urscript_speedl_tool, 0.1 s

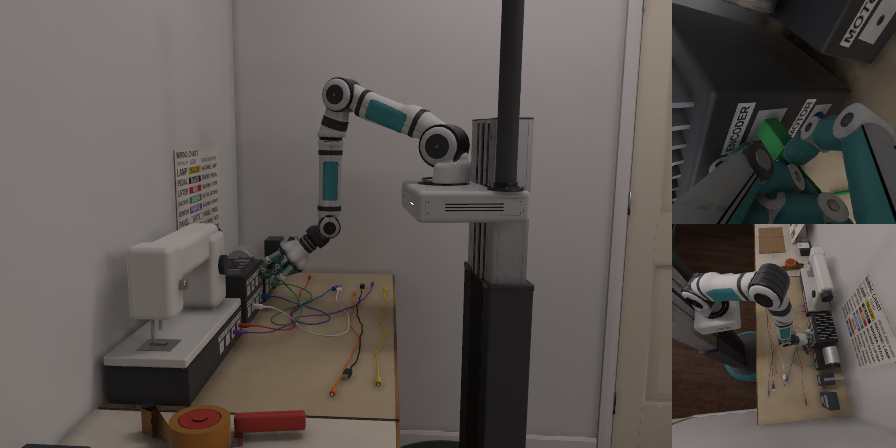R -216 456 1834, -77 64 -4, 55 62 -56, 24, tips 0 24 113, 10 1 130, -16 -19 81, -5 10 131, -27 -8 147. Base. Camera 561, 0 15 99, 100 0 0

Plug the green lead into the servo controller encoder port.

speedl(in_tool([0.012, 0.028, -0.017, 0.00, 0.00, 0.00]), a=5)
rq_move(240)
set_thumb([0.000, 0.000, 0.000])
set_index([0.000, 0.000, 0.000])
set_middle([0.000, 0.000, 0.000])
set_ring([0.000, 0.000, 0.000])
set_little([0.000, 0.000, 0.000])
set_base([0.000, 0.000, 0.00])
